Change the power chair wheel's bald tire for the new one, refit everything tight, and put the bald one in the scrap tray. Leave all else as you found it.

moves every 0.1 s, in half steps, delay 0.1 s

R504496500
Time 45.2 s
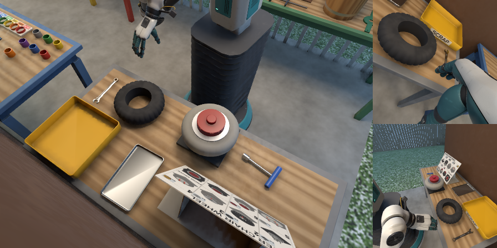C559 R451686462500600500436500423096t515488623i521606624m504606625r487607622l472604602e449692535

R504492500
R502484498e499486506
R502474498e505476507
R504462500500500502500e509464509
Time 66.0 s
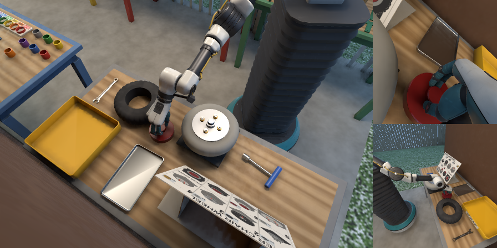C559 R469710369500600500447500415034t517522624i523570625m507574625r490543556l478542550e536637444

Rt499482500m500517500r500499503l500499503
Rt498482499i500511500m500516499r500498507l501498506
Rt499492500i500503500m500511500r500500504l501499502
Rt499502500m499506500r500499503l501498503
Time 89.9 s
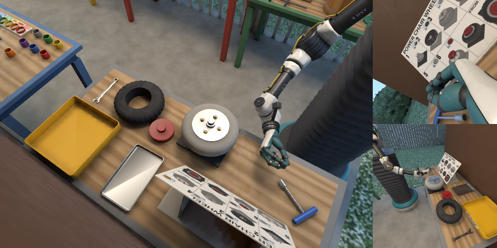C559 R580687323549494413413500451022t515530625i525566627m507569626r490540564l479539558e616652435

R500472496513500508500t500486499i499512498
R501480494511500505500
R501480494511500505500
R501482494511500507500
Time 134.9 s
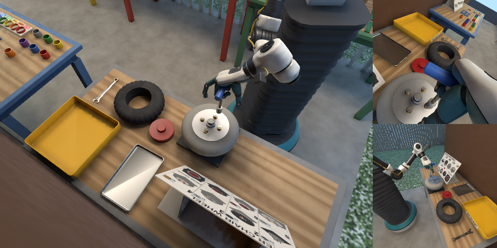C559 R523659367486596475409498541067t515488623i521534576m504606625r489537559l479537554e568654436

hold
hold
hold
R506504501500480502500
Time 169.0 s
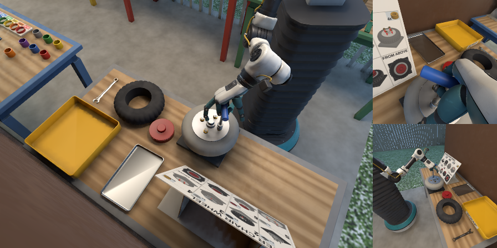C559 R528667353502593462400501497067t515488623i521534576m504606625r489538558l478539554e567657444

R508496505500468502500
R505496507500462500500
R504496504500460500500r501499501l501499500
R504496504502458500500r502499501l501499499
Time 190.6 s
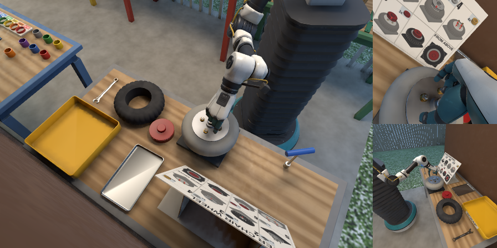C559 R526682357500600500447500415040t515506625i515581626m506543575r490540566l479539560e552654454

R504512500t500510500i500488500
R504506500t500510500i500487500
Rt500509500i500494500
Rt500510500i500494500
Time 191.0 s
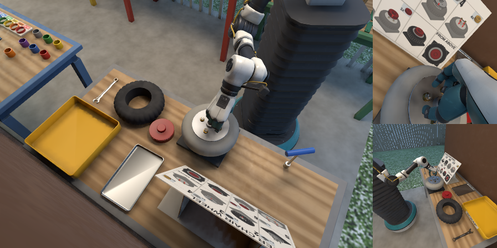C559 R526684357500600500447500415021t515519625i515567626m506543575r490540566l479539560e553655455

Rt500511500
Rt500506498i501489497m500500499l500500499
Rt500504500i500499500m500500499l500501500
R502498502t500502500m499500500
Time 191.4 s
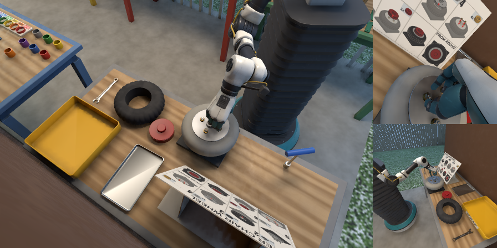C559 R526684357500600500447500415008t515528624i516560624m506544574r490540566l479539559e553655455

R502504502m500500501
R502508500
R502510500l500499500
R500508504
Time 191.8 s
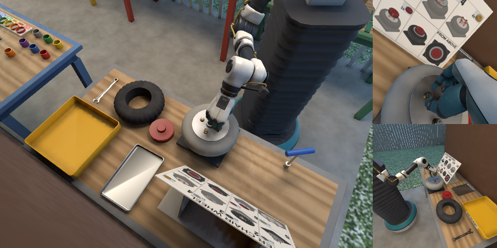C559 R526686357500600500447500415009t515529625i516564626m506544575r490540566l478540560e554655455

R496504520
R496500532
R521498512
R540500480i500499499
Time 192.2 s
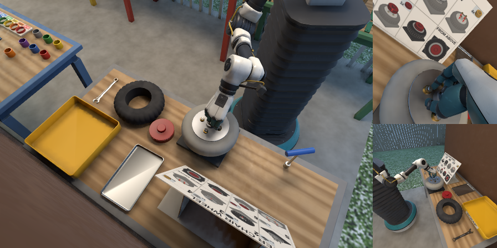C559 R526687361500600500447500415011t515529624i515568627m506544575r490540566l478539560e553656459

R525500456
R491500455i501494498
R460496483i500499500
R449496523
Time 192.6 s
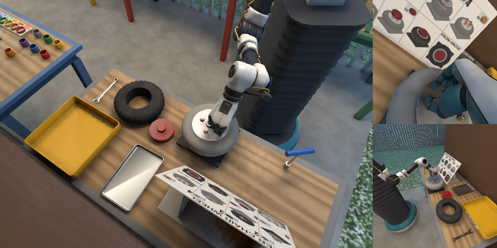C559 R526687353500600500447500415009t518529625i516564625m506544575r490540566l478539560e555655451

R474496551
R508498557t492501500
R540498521t490504499
R557498478t497501500
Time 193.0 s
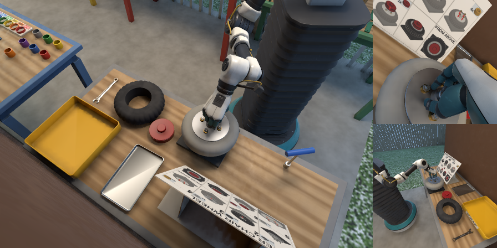C559 R526687361500600500446500416011t515529625i514568626m506544575r490540566l478539560e552656460

R532496451
R498496449t501500500i501493499
R462494482
R449496523i500499500
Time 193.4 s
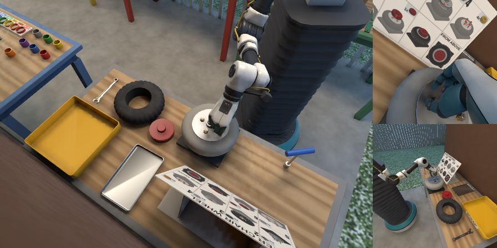C559 R526687353500600500447500415010t517528625i515564625m506544575r490540566l478539560e555655451

R478494550
R514494556t492501500i500501500
R546494523t492503499
R556494482t498501500
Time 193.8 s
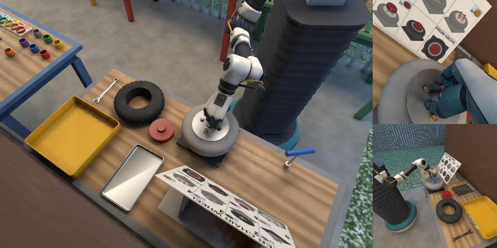C559 R526687362500600500446500416012t516529625i514568626m506544575r490540566l478539560e553656460

R531498453i501496499
R495502451i502490498
R460498483i500497500
R447496522
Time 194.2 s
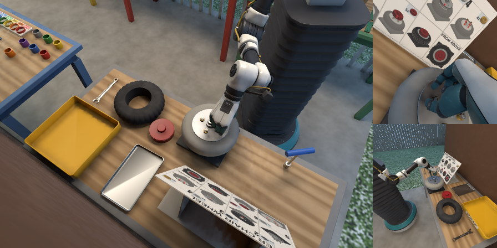C559 R527687354500600500447500415009t515529625i516564625m506544575r490540566l478539560e555655452

R473494547
R509494549
R544496519t499503499
R557496480
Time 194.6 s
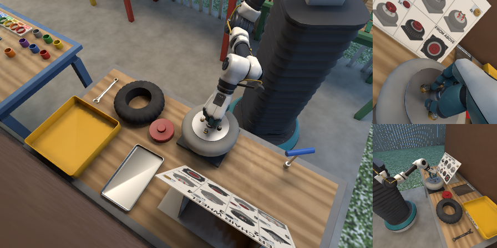C559 R527686362499600500446500416012t515529625i514570627m506544575r490540566l478539560e552656460

R531498453i500499499
R496502449i501491498
R460498481
R447498522t500499500i500499500
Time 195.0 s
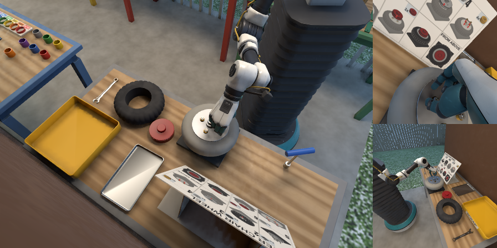C559 R526687354500600500447500415009t516530624i515564625m506544575r490540566l478539560e555655452

R474498549i500501500
R510498553i500501500
R544496519t495503499
R555496480t499501500
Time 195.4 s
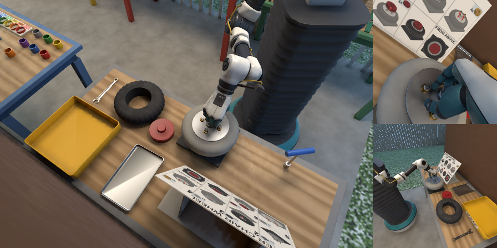C559 R527687361500600500446500416013t514529624i514571626m506544575r490540566l478539560e552656460

R528494451
R494496447i502491499
R462496482i500497500
R449496523
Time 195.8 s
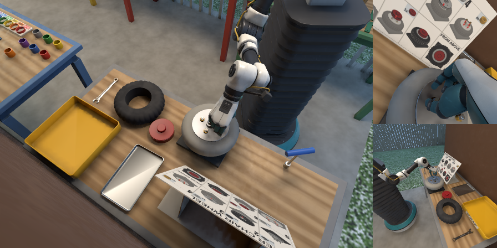C559 R526687353500600500447500415010t517529625i516564625m506544575r490540566l478539560e555655451

R476496550
R510498555t492503499
R542498519t495504499
R553496478t499501500
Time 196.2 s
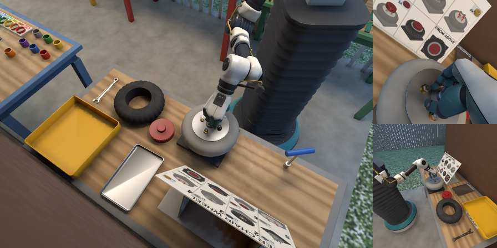C559 R526687362500600500446500416010t516529624i515566626m506544575r490540566l478539560e552656459

R530496451
R497498451
R464498484
R452498519
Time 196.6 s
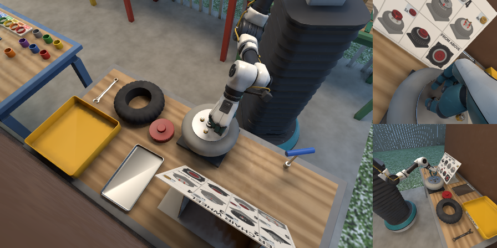C559 R526687353500600500447500415010t516529625i515564626m506544575r490540566l478539560e555655452

R481496528
R514496522t492505499
R523496509t495507498
R516498502t499503499
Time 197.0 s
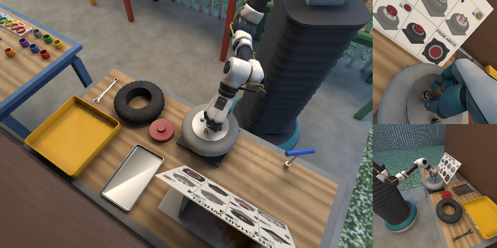C559 R526687358500600500447500415009t514529624i515564626m506544575r490540566l478539560e554655456

Rt501500500
hold
R502496504
R498496520
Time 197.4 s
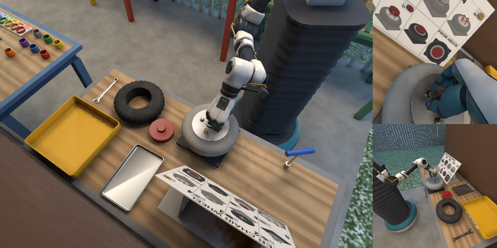C559 R526687358500600500447500415009t515530624i515564626m506544575r490540566l478539560e554656456

R496496532
R517496512
R538496480
R525496454i501495499
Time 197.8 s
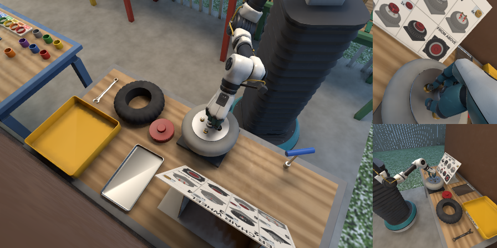C559 R528687359500600500446500416012t515530624i514570627m506544575r490540566l478539560e555657457

R491496451i501492498
R460496481i500498499
R451496521i500501500
R479498548
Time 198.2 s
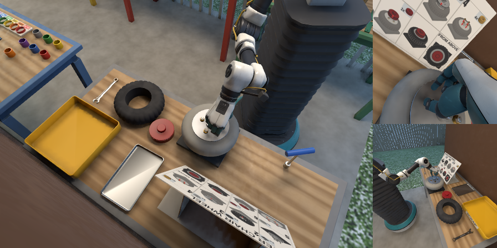C559 R524686354501600500447500415011t525527625i515563625m506544575r490540566l478539560e552654453

R510500553t492502500
R540496523t490505499
R552494482t497501499
R529494453i500498500
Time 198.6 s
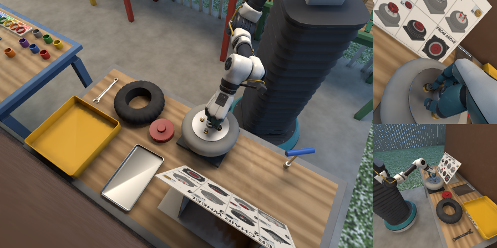C559 R529686358500600500447500416010t514530624i515567626m506544575r490540566l478539560e555657457

R494498449t501499500i501493499
R464498480i500498499
R454500519
R477496546t498501500i500501500
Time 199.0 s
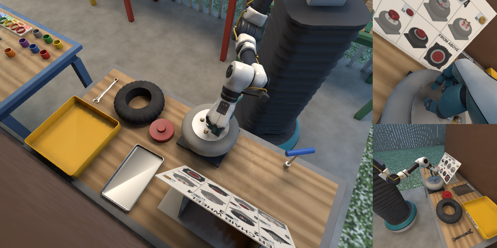C559 R524686355501600500447500415010t527528624i515564625m506544575r490540566l478539560e553654453

R506494553t492501500
R533496526
R548494485t496501499
R527494457t498501500i500498500
